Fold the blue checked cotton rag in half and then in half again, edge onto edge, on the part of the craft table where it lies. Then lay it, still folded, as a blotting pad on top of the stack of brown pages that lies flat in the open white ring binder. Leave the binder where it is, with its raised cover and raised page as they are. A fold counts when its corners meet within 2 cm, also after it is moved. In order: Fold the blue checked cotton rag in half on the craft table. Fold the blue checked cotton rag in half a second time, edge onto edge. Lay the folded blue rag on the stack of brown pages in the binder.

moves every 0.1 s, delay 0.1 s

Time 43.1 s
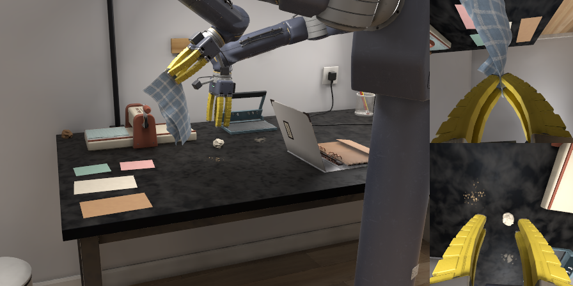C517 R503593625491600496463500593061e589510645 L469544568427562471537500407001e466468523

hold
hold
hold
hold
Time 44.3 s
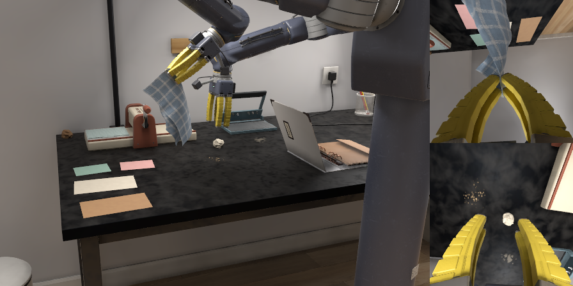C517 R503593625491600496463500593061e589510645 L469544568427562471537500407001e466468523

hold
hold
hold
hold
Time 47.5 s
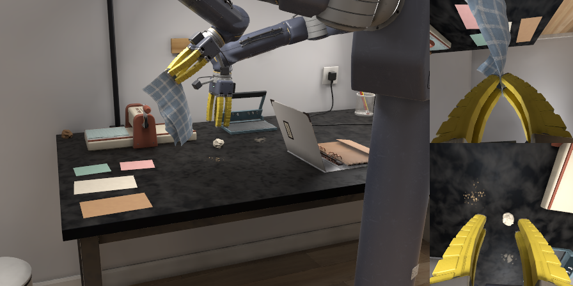C517 R503593625491600496463500593061e589510645 L469544568427562471537500407001e466468523

hold
hold
hold
hold
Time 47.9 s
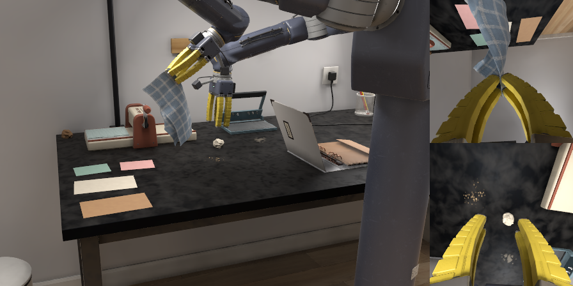C517 R503593625491600496463500593061e589510645 L469544568427562471537500407001e466468523

hold
hold
hold
hold
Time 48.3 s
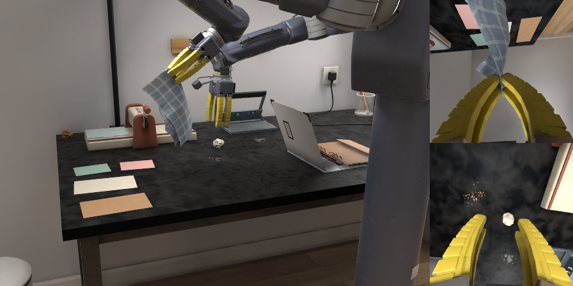C517 R503593625491600496463500593061e589510645 L469544568427562471537500407001e466468523

hold
hold
hold
hold
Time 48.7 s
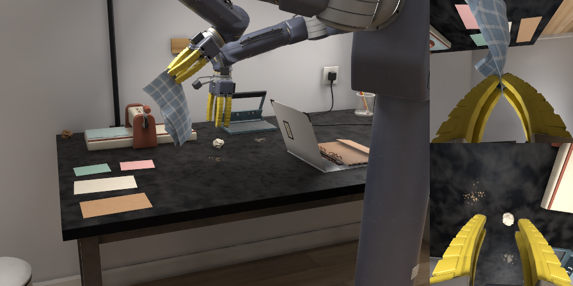C517 R503593625491600496463500593061e589510645 L469544568427562471537500407001e466468523

hold
hold
hold
hold
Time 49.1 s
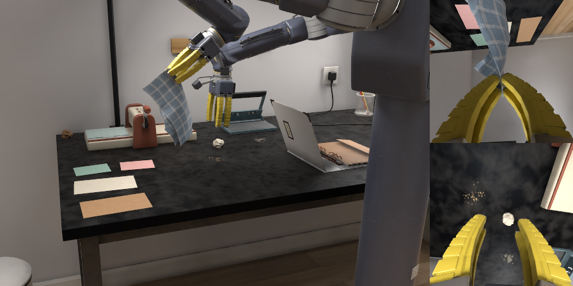C517 R503593625491600496463500593061e589510645 L469544568427562471537500407001e466468523

hold
hold
hold
hold
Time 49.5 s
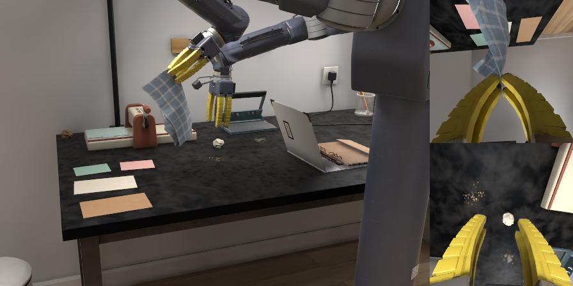C517 R503593625491600496463500593061e589510645 L469544568427562471537500407001e466468523

hold
hold
hold
hold
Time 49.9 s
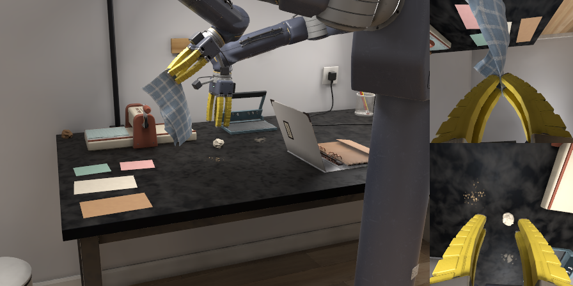C517 R503593625491600496463500593061e589510645 L469544568427562471537500407001e466468523

hold
hold
hold
hold
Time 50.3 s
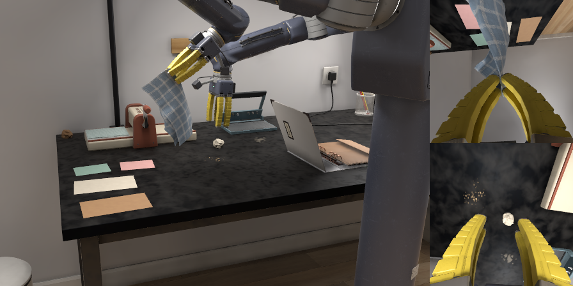C517 R503593625491600496463500593061e589510645 L469544568427562471537500407001e466468523

hold
hold
hold
hold
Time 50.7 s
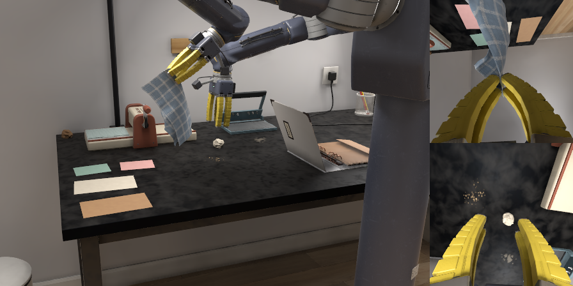C517 R503593625491600496463500593061e589510645 L469544568427562471537500407001e466468523

R499499499499499501500
R496495494496496505500
R494492489492493510500
R493491486489492512500
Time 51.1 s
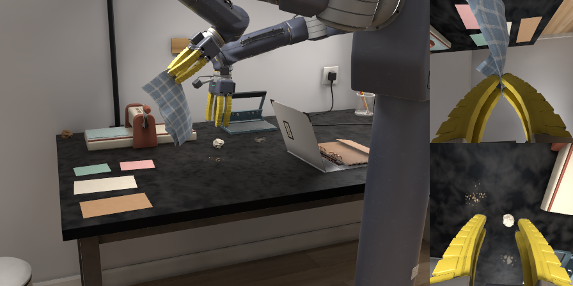C517 R502592623488599493461501592061e590510646 L469544568427562471537500407001e466468523

R492491486488491512503
R491490486489491513500
R492490486489492513500
R492490486489492513500
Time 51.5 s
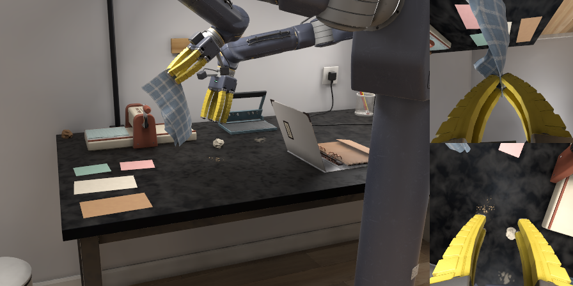C517 R499588617472593475448507585064e598517648 L469544568427562471537500407001e466468523

R492490486489491513500
R492490486489491512500
R492490486489491512500
R492490486489491513500
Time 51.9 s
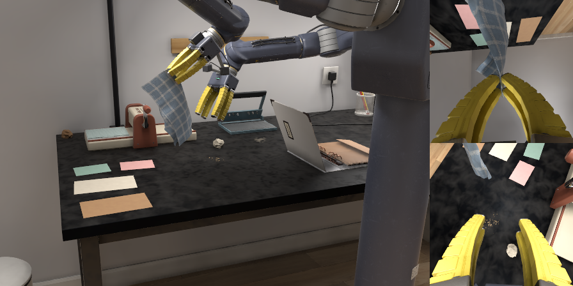C517 R495583611460581457436510576065e603526648 L469544568427562471537500407001e466468523

R493490486489492513503
R493490486489492512500
R492490485489491512504
R492490486489491513500
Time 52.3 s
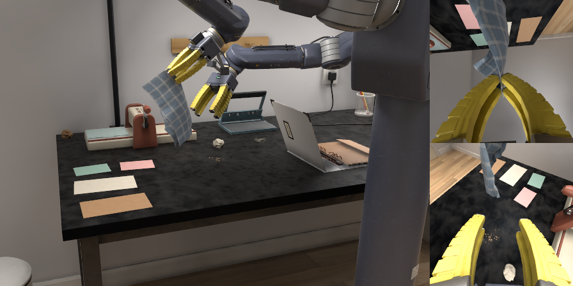C517 R492578605454564439425508566065e605536645 L469544568427562471537500407001e466468523

R492490486489491513500
R493490486489492512500
R493490486489492511500
R496494492493495507500
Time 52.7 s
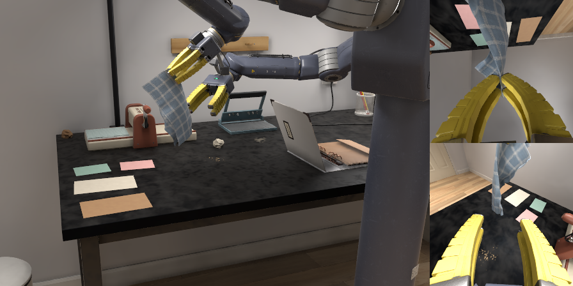C517 R488574599453544424416503554070e602545638 L469544568427562471537500407001e466468523

hold
R500500500500500501500
hold
hold
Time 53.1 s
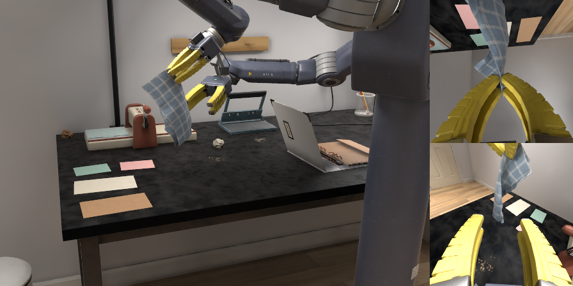C517 R487572597454536419413500550070e600548635 L469544568427562471537500407001e466468523

hold
hold
hold
hold
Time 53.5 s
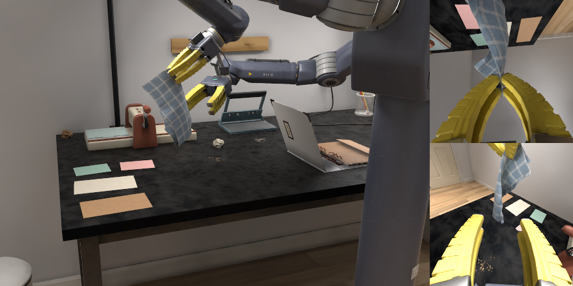C517 R487572597453536419413500550070e600548635 L469544568427562471537500407001e466468523

hold
hold
hold
hold
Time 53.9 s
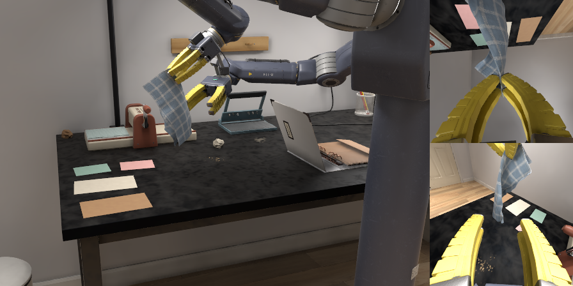C517 R487572597453536419413500550070e600548635 L469544568427562471537500407001e466468523

hold
hold
hold
hold
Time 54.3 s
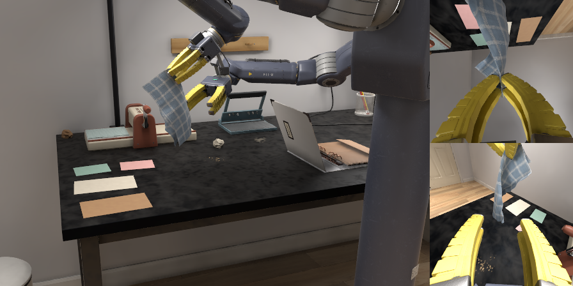C517 R487572597453536419413500550070e600548635 L469544568427562471537500407001e466468523

hold
hold
hold
hold
